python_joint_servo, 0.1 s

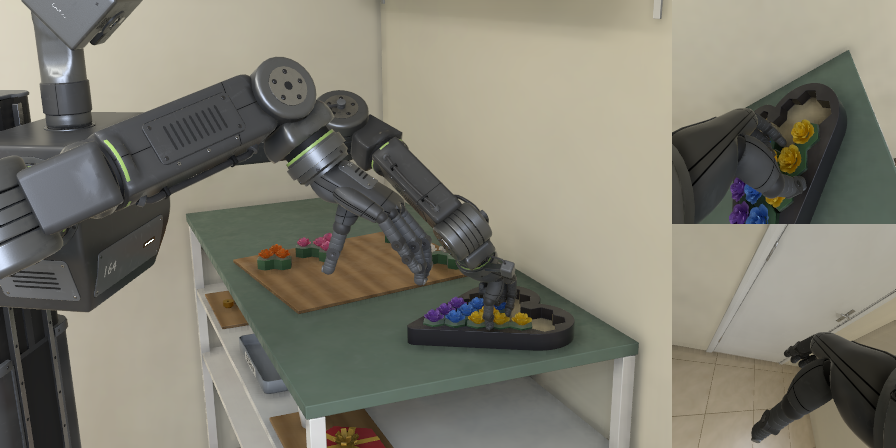R joints 114 57 -92 112 -102 81 -124, 524 -219 308, 0 0 -100, 100 0 0, 81, tips 13 -10 103, 18 89 104, 3 89 105, -11 90 102, -24 88 86. L joints 97 31 -127 75 67 -74 116, 622 302 44, -2 4 -100, -45 -89 -3, 28, tips 13 -11 104, 12 -68 105, 5 -37 62, -9 -34 55, -18 -33 48. Torso joints 681. Base. Camera 699 -1039 603, -24 93 -28, 97 24 -4
right.servo_j([1.985, 0.998, -1.600, 1.954, -1.774, 1.410, -2.168])
right.gripper.move(0.081)
right.move_thumb(0.013, -0.010, 0.103)
right.move_index(0.018, 0.089, 0.104)
right.move_middle(0.003, 0.089, 0.105)
right.move_ring(-0.011, 0.090, 0.102)
right.move_little(-0.024, 0.088, 0.086)
left.servo_j([1.693, 0.539, -2.213, 1.300, 1.172, -1.298, 2.021])
left.gripper.move(0.028)
left.move_thumb(0.013, -0.011, 0.104)
left.move_index(0.012, -0.068, 0.105)
left.move_middle(0.005, -0.037, 0.062)
left.move_ring(-0.009, -0.034, 0.055)
left.move_little(-0.018, -0.033, 0.048)
torso.move(0.681)
base.move(0.000, 0.000, 0.000)

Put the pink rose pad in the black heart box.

left.servo_j([1.705, 0.544, -2.209, 1.308, 1.176, -1.306, 2.014])
left.gripper.move(0.037)
left.move_thumb(0.013, -0.003, 0.104)
left.move_index(0.012, -0.076, 0.105)
left.move_middle(0.005, -0.036, 0.062)
left.move_little(-0.018, -0.033, 0.049)
